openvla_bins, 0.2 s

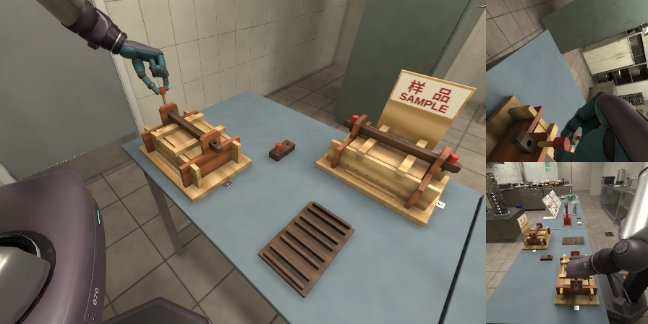R -238 -216 676, 34 86 38, 71 -50 50, 5, tips 15 32 124, 16 60 126, 7 45 63, -10 43 56, -22 42 50. Base. Camera 487, 0 -74 -67

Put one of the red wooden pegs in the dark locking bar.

127 130 131 130 129 128 0 128 128 128 128 128 128 128 128 128 128 128 128 128 128 128 128 128 128
